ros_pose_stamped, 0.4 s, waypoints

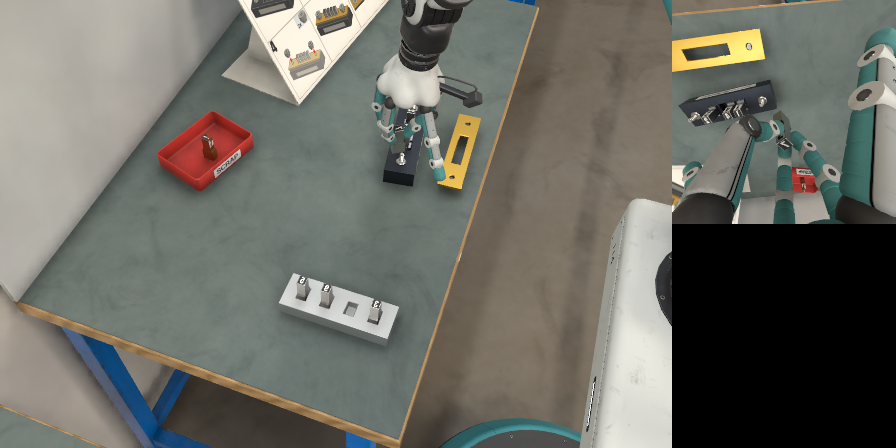R 487 -333 998, 11 5 -99, 85 51 12, 13, tips 0 -14 146, 112 -36 130, 8 12 150, -8 13 149, -112 -36 130. Base. Camera 305 443 1783, 21 -57 -80, -94 -35 0
pose: {position: {x: 0.4865, y: -0.3332, z: 0.9981}, orientation: {x: 0.491, y: 0.869, z: 0.048, w: 0.034}}
gripper: {position: 0.0129}
thumb: {thumb_x: 0.0000, thumb_y: -0.0138, thumb_z: 0.1460}
index: {index_x: 0.1123, index_y: -0.0364, index_z: 0.1297}
middle: {middle_x: 0.0077, middle_y: 0.0124, middle_z: 0.1501}
ring: {ring_x: -0.0080, ring_y: 0.0127, ring_z: 0.1494}
little: {little_x: -0.1118, little_y: -0.0359, little_z: 0.1303}
base: {forward: 0.0000, left: 0.0000, turn_left: 0.000}

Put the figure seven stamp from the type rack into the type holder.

pose: {position: {x: 0.4941, y: -0.4449, z: 0.9853}, orientation: {x: 0.653, y: 0.754, z: 0.060, w: 0.048}}
gripper: {position: 0.0002}
thumb: {thumb_x: 0.0000, thumb_y: -0.0063, thumb_z: 0.1418}
index: {index_x: 0.1137, index_y: -0.0370, index_z: 0.1281}
middle: {middle_x: 0.0045, middle_y: 0.0058, middle_z: 0.1470}
ring: {ring_x: -0.0053, ring_y: 0.0068, ring_z: 0.1467}
little: {little_x: -0.1135, little_y: -0.0364, little_z: 0.1293}
